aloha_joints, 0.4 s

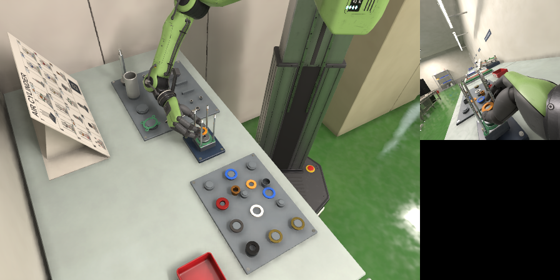R joints -42 56 65 66 102, 245 -423 73, 29 84 -45, 95 -22 21, 24, tips 15 26 125, 24 63 125, 6 67 126, -10 40 64. Torso joints 829. Base. Camera 963 -423 881, -64 3 -77, 1 100 3
[-0.736, 0.972, 1.138, 1.145, 1.777, 0.25, 0.015, 0.026, 0.125, 0.024, 0.063, 0.125, 0.006, 0.067, 0.126, -0.010, 0.040, 0.064, 0.829, 0.000, 0.000, 0.000]

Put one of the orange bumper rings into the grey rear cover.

[-0.739, 0.985, 1.139, 1.160, 1.785, 0.23, 0.015, 0.028, 0.124, 0.024, 0.063, 0.125, 0.006, 0.065, 0.125, -0.010, 0.040, 0.065, 0.809, 0.000, 0.000, 0.000]
